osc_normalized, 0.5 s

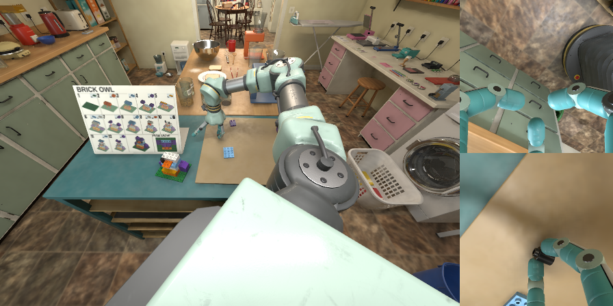R 460 -491 891, -2 -2 -100, -67 -74 3, 82, tips 0 -118 121, 14 7 149, -12 6 148. L 361 425 1093, -1 0 -100, 21 -98 0, 27, tips 0 22 133, 18 -11 133, -18 -10 133. Base. Head -54 50. Camera 71 -62 1432, 38 -52 -77, -81 -59 0

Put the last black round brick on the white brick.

[-0.028, -0.027, 0.027, 0.420, -0.352, 0.004, 0.06, 0.000, 0.000, 0.000, 0.000, 0.000, 0.000, 0.000, 0.000, 0.000, -0.001, -0.002, 0.001, 0.000, 0.000, 0.000, 0.63, 0.000, 0.000, 0.000, 0.000, 0.000, 0.000, 0.000, 0.000, 0.000, 0.000, 0.000, 0.000, 0.000, 0.000]
